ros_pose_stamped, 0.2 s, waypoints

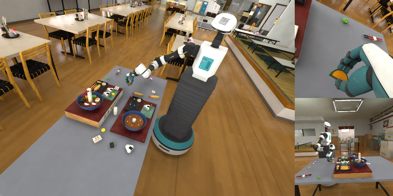R 344 -551 846, 1 4 -100, -15 -99 -4, 17, tips 15 30 124, 24 63 125, 6 62 126, -10 42 56, -22 42 51. Base. Camera 1259 35 1602, -71 -29 -64, -50 85 17
pose: {position: {x: 0.3436, y: -0.5509, z: 0.8461}, orientation: {x: -0.997, y: 0.078, z: -0.004, w: 0.019}}
gripper: {position: 0.0175}
thumb: {thumb_x: 0.0153, thumb_y: 0.0300, thumb_z: 0.1244}
index: {index_x: 0.0237, index_y: 0.0626, index_z: 0.1254}
middle: {middle_x: 0.0063, middle_y: 0.0622, middle_z: 0.1257}
ring: {ring_x: -0.0097, ring_y: 0.0423, ring_z: 0.0559}
little: {little_x: -0.0219, little_y: 0.0416, little_z: 0.0513}
base: {forward: 0.0000, left: 0.0000, turn_left: 0.000}

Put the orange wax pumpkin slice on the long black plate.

pose: {position: {x: 0.3676, y: -0.5194, z: 0.8496}, orientation: {x: -0.994, y: -0.105, z: -0.001, w: 0.020}}
gripper: {position: 0.0029}
thumb: {thumb_x: 0.0171, thumb_y: 0.0473, thumb_z: 0.1190}
index: {index_x: 0.0224, index_y: 0.0543, index_z: 0.1232}
middle: {middle_x: 0.0056, middle_y: 0.0528, middle_z: 0.1214}
ring: {ring_x: -0.0098, ring_y: 0.0425, ring_z: 0.0556}
little: {little_x: -0.0212, little_y: 0.0407, little_z: 0.0521}
